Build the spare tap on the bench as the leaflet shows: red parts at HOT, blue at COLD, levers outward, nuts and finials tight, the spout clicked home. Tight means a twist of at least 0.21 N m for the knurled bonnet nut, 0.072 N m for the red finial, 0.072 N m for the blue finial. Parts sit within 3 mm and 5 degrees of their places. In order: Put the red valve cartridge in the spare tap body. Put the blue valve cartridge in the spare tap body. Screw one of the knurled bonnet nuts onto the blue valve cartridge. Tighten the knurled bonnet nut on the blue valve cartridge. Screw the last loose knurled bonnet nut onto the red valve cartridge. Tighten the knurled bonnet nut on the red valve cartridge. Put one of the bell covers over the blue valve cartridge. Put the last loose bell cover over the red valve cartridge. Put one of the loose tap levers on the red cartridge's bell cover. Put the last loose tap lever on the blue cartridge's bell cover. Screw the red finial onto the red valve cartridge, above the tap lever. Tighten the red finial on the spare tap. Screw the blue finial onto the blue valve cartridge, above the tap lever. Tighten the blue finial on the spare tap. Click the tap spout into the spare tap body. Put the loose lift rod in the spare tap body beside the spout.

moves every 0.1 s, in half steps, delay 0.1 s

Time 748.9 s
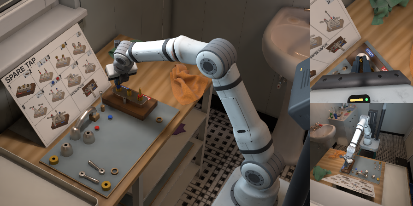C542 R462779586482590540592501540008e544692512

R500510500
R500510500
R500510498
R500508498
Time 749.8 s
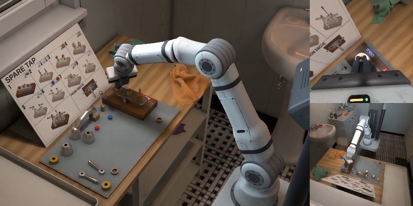C542 R462782586481590540592501540008e543693512

R500504498498476500500
hold
R500504500500504500500
R500504500500510500500
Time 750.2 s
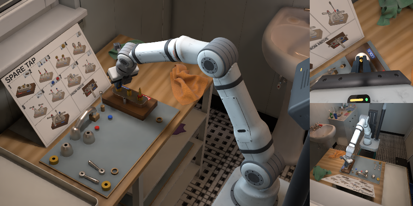C542 R462782586476590537585501552008e545692512

hold
R500504500498504500514
R500504500500502500510
hold
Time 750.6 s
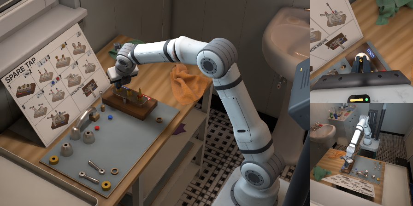C542 R462782586478590538588501548009e544692512

R500498500
R500494500
R500480500
R500458498498498500533
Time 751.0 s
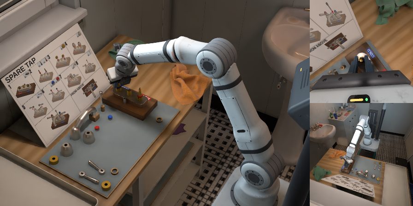C542 R462782586478590539588501548018e544692512

R496428492496488498500
R489410481492478495500
R475412459490472493500
R462426436490470493500
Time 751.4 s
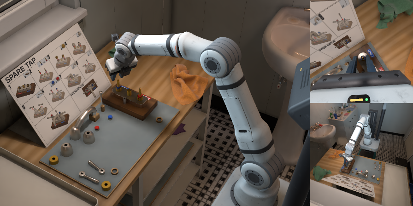C542 R461769584477591534584501555031e547690510

R451454419491470491500
R444478409491470491500
R440500404491470491500
R440512404491468491500
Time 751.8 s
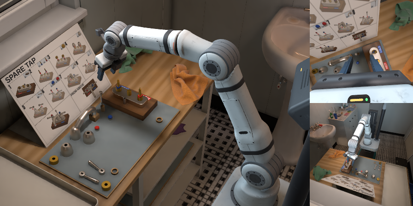C542 R451758569476594523570500571051e544690507

R444522405491468491500
R444530407491470491500
R444534407493470490500
R446538409493468488500
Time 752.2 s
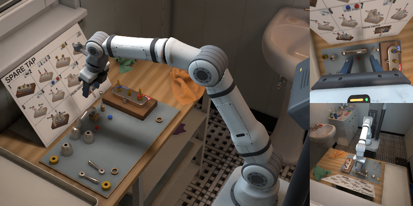C542 R439762549479597512552500585051e536694503

R448542411493468488500
R448544413495470488500
R448546413497470488500
R449548415497470488500
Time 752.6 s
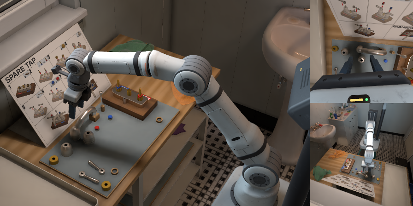C542 R428771530486599505532500595051e525701500

R449552417497468488500
R451554419497468488500
R455554425497472490500
R462550436499476490500
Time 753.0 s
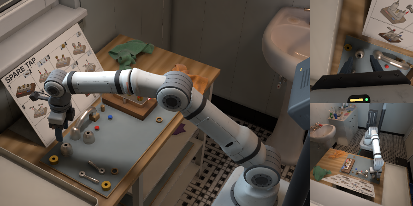C542 R416783511495600500507500600051e509716494

R473540454499482492500
R484530471500488496500
R495514488500494500500
R500504496500498500500
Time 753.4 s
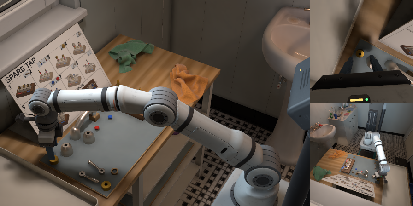C542 R411790503500600500496500600051e503723491

R500498500
hold
R500500500
R500508498
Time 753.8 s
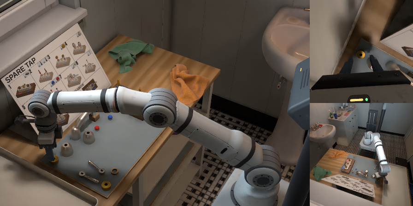C542 R411791502500600500495500600051e503723491

R498516498
R498528496
R500534498
R500534498
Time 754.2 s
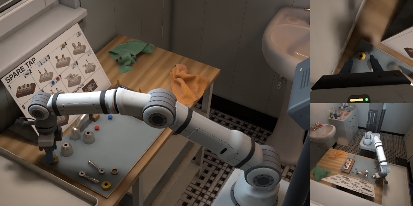C542 R411795502500600500495500600051e502724491

R500528500
R500520500
R500512500
hold
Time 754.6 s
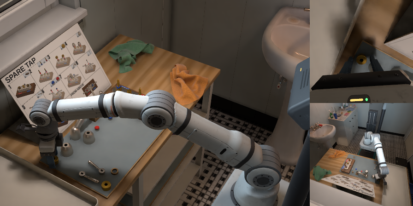C542 R411800502500600500495500600051e502725491

hold
R500498500498498500468
hold
R500500500500500500500
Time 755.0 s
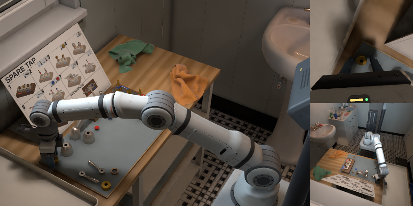C542 R411801502500600499495501600051e502725491

hold
hold
hold
hold
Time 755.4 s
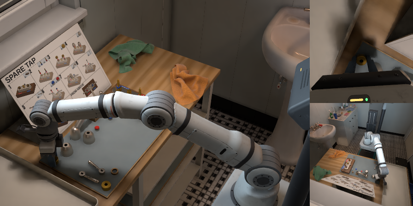C542 R411801502500600499495501600031e502725491

hold
R502482500
R502460502
R507428510500496502500
R511408519500494500500
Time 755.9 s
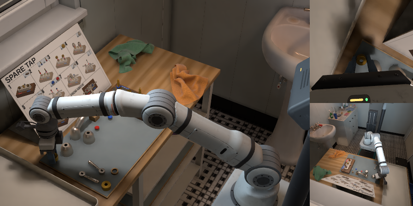C542 R411795502500600499495501600031e502724491

R522396533500494500500
R529398542500494500500
R533400554500494500500
R538406562500492498500
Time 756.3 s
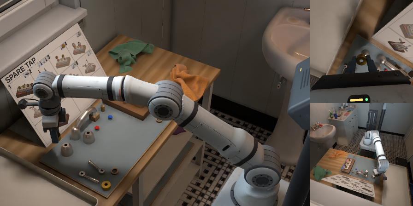C542 R416772511499600499489501599031e509716494

R542416569500492498500
R547420575500494500500
R549426579500494500500
R551432583500494500500
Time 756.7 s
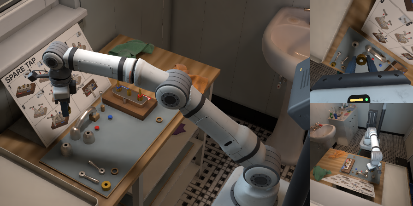C542 R424757524499600499485501599031e513712499

R554442587502494498500
R556446589502494498500
R558456593500492500500
R558462595500492500500
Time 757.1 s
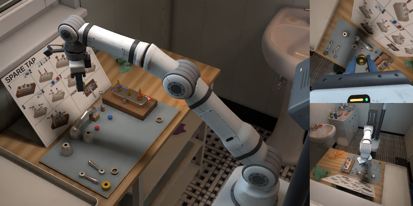C542 R435745542500600499480501598031e519709507

R562470598500494500500
R560484598502494500500
R560500600502494500500
R560514596500494498500
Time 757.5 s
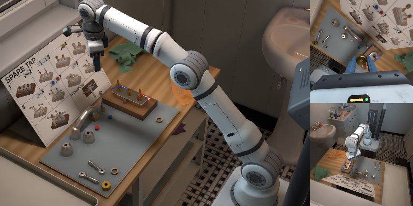C542 R448740562499600499475500597031e525707516

R556538591500494498500
R549560581500492500500
R540582562502492500500
R527594546502494500500
